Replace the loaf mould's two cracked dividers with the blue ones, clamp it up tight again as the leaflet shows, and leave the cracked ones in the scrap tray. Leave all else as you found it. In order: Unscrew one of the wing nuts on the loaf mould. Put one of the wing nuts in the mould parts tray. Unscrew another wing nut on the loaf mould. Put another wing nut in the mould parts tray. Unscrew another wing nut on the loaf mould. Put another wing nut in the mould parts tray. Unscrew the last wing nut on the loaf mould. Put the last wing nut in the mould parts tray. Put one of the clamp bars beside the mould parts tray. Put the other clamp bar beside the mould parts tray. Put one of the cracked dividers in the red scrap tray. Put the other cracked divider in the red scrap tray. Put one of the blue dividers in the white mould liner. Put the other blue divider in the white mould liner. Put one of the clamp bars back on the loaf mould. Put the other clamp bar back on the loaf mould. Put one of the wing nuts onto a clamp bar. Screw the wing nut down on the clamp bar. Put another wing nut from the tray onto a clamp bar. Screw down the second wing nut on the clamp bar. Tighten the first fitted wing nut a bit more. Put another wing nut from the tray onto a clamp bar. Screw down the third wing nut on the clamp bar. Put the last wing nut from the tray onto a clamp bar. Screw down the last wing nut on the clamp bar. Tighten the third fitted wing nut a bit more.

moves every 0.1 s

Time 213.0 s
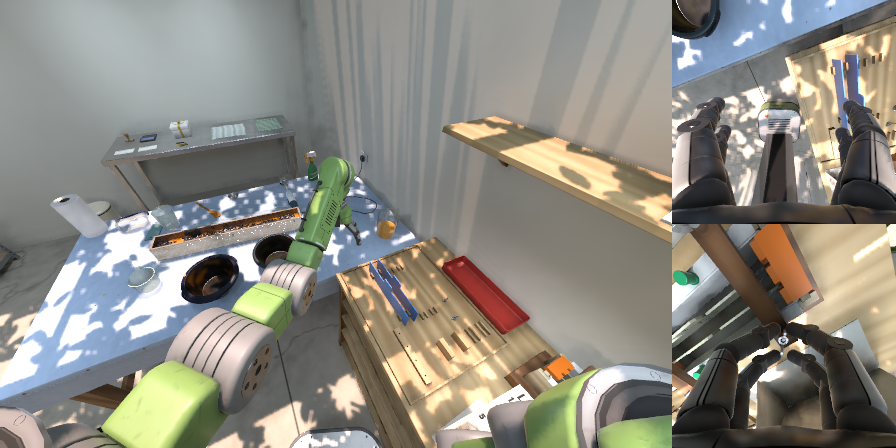C543 R663675233500600500497500400005t519489647i518510646m482511647r482488647e586614240 L496641380499600499600501505126t518574647i518426647m482426647r482574647e472602311

R499498498500451500500
R499498499500466500500
R499499499500484500500i500499500r500504498
hold
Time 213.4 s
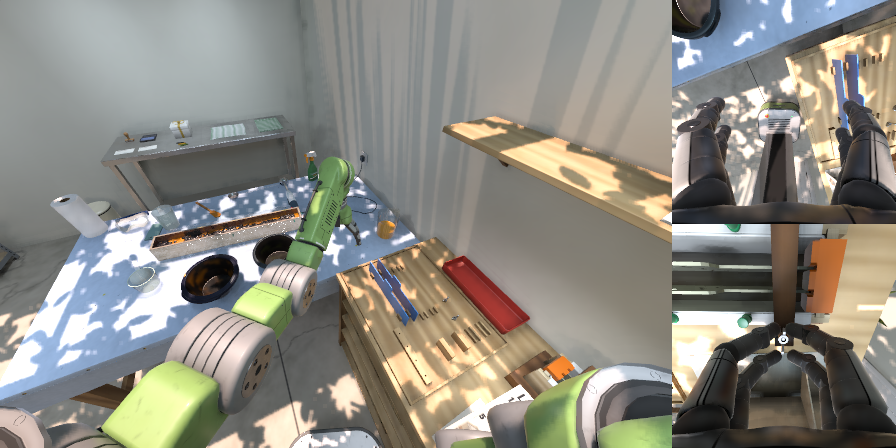C543 R663674233500600500545500411004t519489647i518510646m482511647r482490646e586611240 L496641380499600499600501505126t518574647i518426647m482426647r482574647e472602311

hold
Ri500500499
Rt500494500i500506500m500506500r500496499
Rt500488500i500514500m500512500r500489499
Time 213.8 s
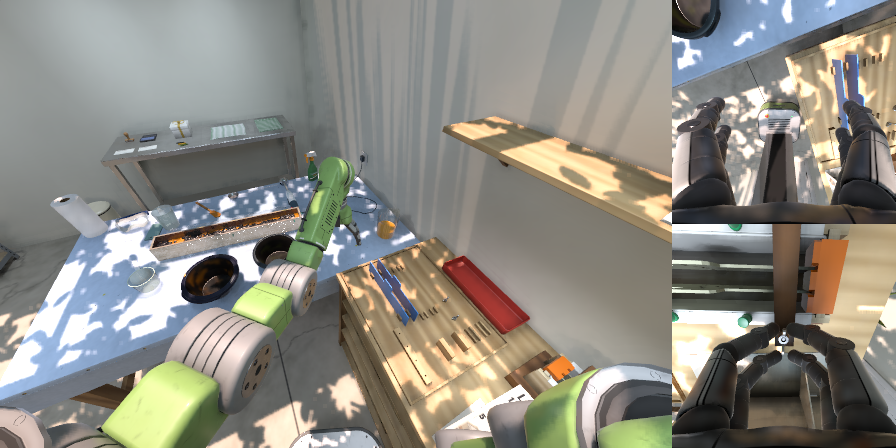C543 R663674233500600500545500411006t519488647i518511646m482512647r482490646e586611240 L496641380499600499600501505126t518574647i518426647m482426647r482574647e472602311

Rt500487500i500516501m500513500r500484500
Ri500510501r500488501
R499499499
Ri500501500
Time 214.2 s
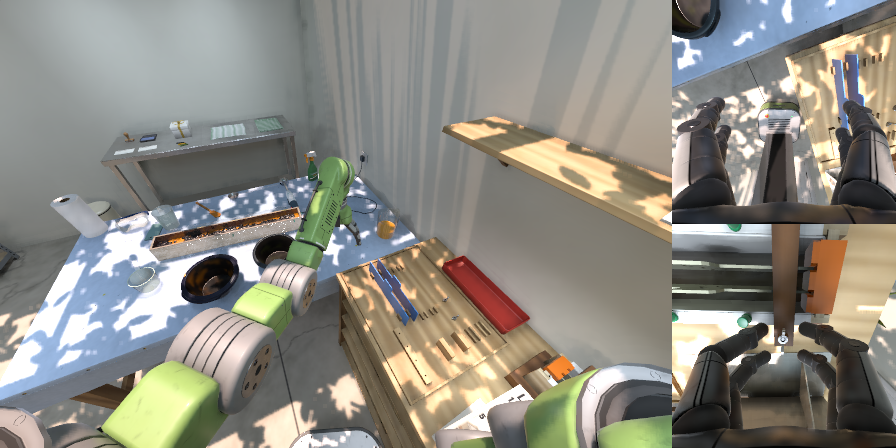C543 R663674233500600500545500411033t519475647i518524647m482524647r482476646e586611240 L496641380499600499600501505126t518574647i518426647m482426647r482574647e472602311

R499499499500511500500
R499499499500528500500
R499499499500543500500
R499499499500553500500
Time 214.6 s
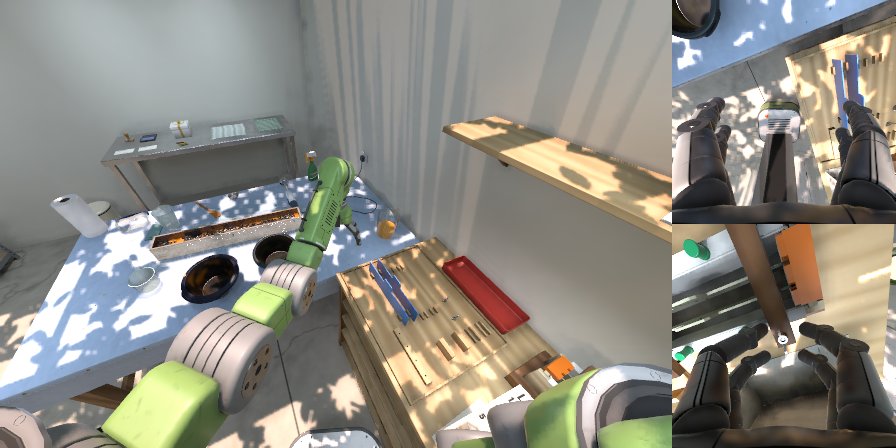C543 R663674233500600500511500401033t519475647i518525647m482525647r482475646e586612240 L496641380499600499600501505126t518574647i518426647m482426647r482574647e472602311

R499499499500556499500
R499500499500557499500
R498500499501557500500
R499499499501558500500
